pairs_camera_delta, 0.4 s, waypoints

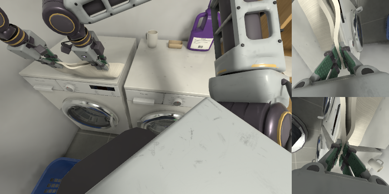R -194 -140 494, 5 29 96, 13 -95 28, 5. L -409 -152 506, 6 26 96, -13 96 -25, 7. Camera 423, 0 -63 -78

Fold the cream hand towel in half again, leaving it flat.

R: position x=+3 y=-10 z=+6 rotation rx=-3.2 ry=-0.4 rz=+0.3 grip=-5 | L: position x=+3 y=-15 z=+9 rotation rx=-4.3 ry=-0.7 rz=+0.5 grip=-1
